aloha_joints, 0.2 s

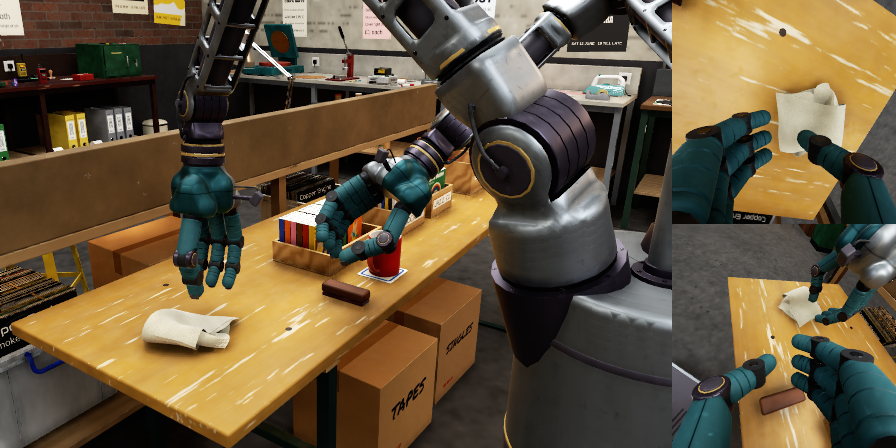R joints -7 56 28 117 39 13 -48, 418 376 146, -21 74 -64, 84 47 26, 25, tips 0 -28 232, 37 25 235, 0 25 234, -37 25 235. L joints 31 25 -15 107 -23 39 -50, 433 655 88, -11 5 -99, -91 40 12, 43, tips 0 38 232, 37 -34 235, 0 -34 235, -37 -34 235. Torso joints 43. Camera -665 612 580, 92 -19 -33, -20 -98 1
[0.538, 0.433, -0.265, 1.867, -0.407, 0.686, -0.872, 0.21, 0.000, 0.038, 0.232, 0.037, -0.034, 0.235, 0.000, -0.034, 0.235, -0.037, -0.034, 0.235, -0.130, 0.979, 0.492, 2.041, 0.677, 0.223, -0.832, 0.12, 0.000, -0.028, 0.232, 0.037, 0.025, 0.235, 0.000, 0.025, 0.234, -0.037, 0.025, 0.235, 0.043]

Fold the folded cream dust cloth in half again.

[0.564, 0.418, -0.275, 1.891, -0.402, 0.668, -0.883, 0.17, 0.000, 0.036, 0.232, 0.037, -0.033, 0.235, 0.000, -0.032, 0.235, -0.037, -0.033, 0.235, -0.130, 0.979, 0.492, 2.041, 0.676, 0.222, -0.832, 0.12, 0.000, -0.028, 0.232, 0.037, 0.026, 0.235, 0.000, 0.026, 0.234, -0.037, 0.024, 0.235, 0.043]
